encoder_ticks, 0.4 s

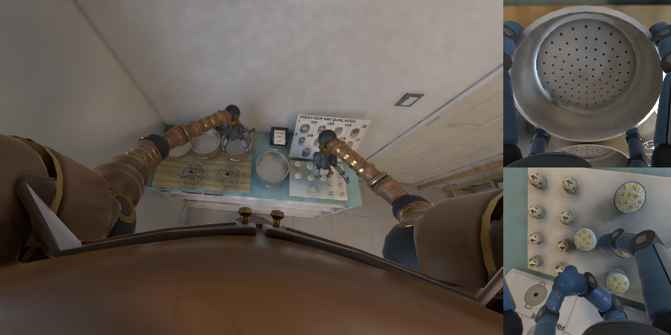R joints 69 46 -109 92 37 -98 -18, 514 -388 106, -21 -28 -94, 56 75 -35, 96, tips 0 -141 158, 35 0 179, 0 -26 113, -34 0 179. L joints 37 47 -94 71 50 -75 89, 682 163 83, -1 0 -100, -68 -73 1, 195, tips 0 110 179, 111 0 178, 0 -111 178, -109 0 178. Torso joints 650. Base. Camera 96 5 1050, 39 4 -92, 10 -100 0
2835,2568,813,3098,2474,936,1847,96,0,-141,158,35,0,179,0,-26,113,-34,0,179,2464,2586,982,2861,2612,1195,3060,195,0,110,179,111,0,178,0,-111,178,-109,0,178,650,0,0,2048

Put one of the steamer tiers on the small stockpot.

2836,2568,812,3099,2474,936,1847,95,0,-141,158,35,0,179,0,-26,113,-35,0,179,2473,2592,986,2891,2611,1171,3070,181,0,95,183,87,0,184,0,-87,185,-84,0,185,650,0,0,2048
